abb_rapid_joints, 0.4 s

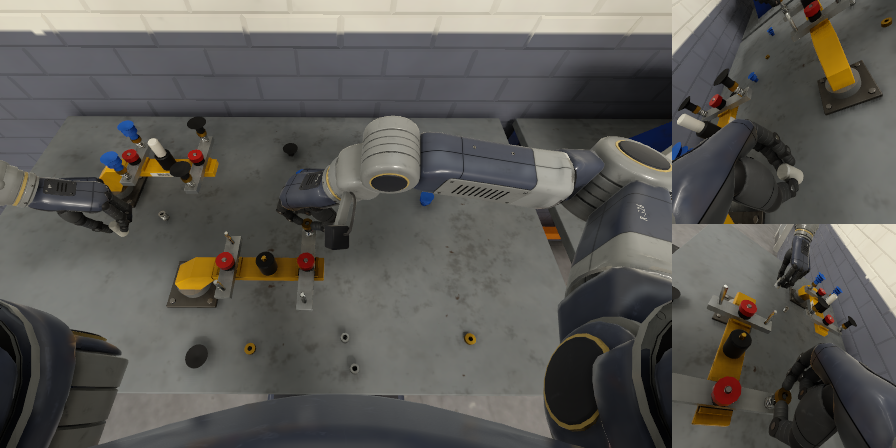R joints 27 76 -87 115 67 -63 19, 358 54 141, 1 1 -100, 34 94 1, 7, tips 17 31 107, 18 59 109, 6 45 62, -10 43 56, -22 42 51. L joints 87 84 -100 71 125 -78 -93, 392 457 75, 0 0 -100, -34 94 0, 13, tips 15 -33 124, 24 -61 125, 6 -60 126, -10 -41 58, -22 -41 52. Torso joints 610. Base. Head 0 60. Camera 100 2 595, 50 0 -87, 0 -100 0
T_ROB_R: MoveAbsJ [26.7,75.9,-86.6,114.6,66.7,-62.8,18.7], vmax, fine, tool0;
T_ROB_R: g_MoveTo 6.6;
T_ROB_R: Set_thumb [17.2,30.7,107.3];
T_ROB_R: Set_index [17.9,59.5,109.2];
T_ROB_R: Set_middle [6.2,45.1,62.3];
T_ROB_R: Set_ring [-10.4,43.3,55.5];
T_ROB_R: Set_little [-21.8,41.5,50.9];
T_ROB_L: MoveAbsJ [87.0,83.8,-99.9,70.9,125.0,-78.1,-93.1], vmax, fine, tool0;
T_ROB_L: g_MoveTo 12.5;
T_ROB_L: Set_thumb [15.4,-32.9,124.3];
T_ROB_L: Set_index [23.8,-60.8,125.1];
T_ROB_L: Set_middle [6.0,-60.1,125.6];
T_ROB_L: Set_ring [-10.0,-40.8,57.7];
T_ROB_L: Set_little [-21.7,-40.9,52.5];
Set_torso [610.5];
Set_base [0.0,0.0,0.0];
Set_head [0.0,60.1];

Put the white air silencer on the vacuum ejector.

T_ROB_R: MoveAbsJ [26.9,75.0,-87.5,114.5,65.6,-62.2,18.5], vmax, fine, tool0;
T_ROB_R: g_MoveTo 6.3;
T_ROB_R: Set_thumb [17.1,29.7,107.4];
T_ROB_R: Set_index [17.9,60.4,109.2];
T_ROB_R: Set_middle [6.2,45.0,62.8];
T_ROB_R: Set_ring [-10.2,42.8,55.6];
T_ROB_R: Set_little [-21.1,41.0,51.5];
T_ROB_L: MoveAbsJ [91.7,88.3,-98.9,87.3,125.9,-73.3,-82.6], vmax, fine, tool0;
T_ROB_L: g_MoveTo 0.0;
T_ROB_L: Set_thumb [15.9,-43.3,121.7];
T_ROB_L: Set_index [23.1,-56.6,123.5];
T_ROB_L: Set_middle [5.9,-54.7,123.6];
T_ROB_L: Set_ring [-10.0,-41.9,56.2];
T_ROB_L: Set_little [-21.8,-42.2,50.9];
Set_torso [606.2];
